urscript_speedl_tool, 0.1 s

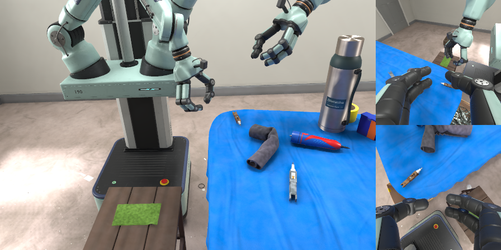R 19 457 879, 30 94 -16, -66 9 -75, 34, tips 0 -32 159, 15 25 160, -15 25 160. L 218 293 893, -69 62 -36, -45 1 89, 30, tips 0 27 176, 15 -26 178, -15 -26 178. Camera 1277, -3 52 86, 100 7 0

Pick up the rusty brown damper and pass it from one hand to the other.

speedl(in_tool([0.036, -0.151, 0.068, -0.26, -0.25, 0.64]), a=5) # right
rq_move(207) # right
set_thumb([0.000, 0.018, 0.004]) # right
set_index([0.000, 0.000, 0.000]) # right
set_middle([0.000, 0.000, 0.000]) # right
speedl(in_tool([-0.088, -0.010, -0.152, 0.14, 0.16, -0.13]), a=5) # left
rq_move(204) # left
set_thumb([0.000, 0.000, 0.000]) # left
set_index([0.000, 0.000, 0.000]) # left
set_middle([0.000, 0.000, 0.000]) # left
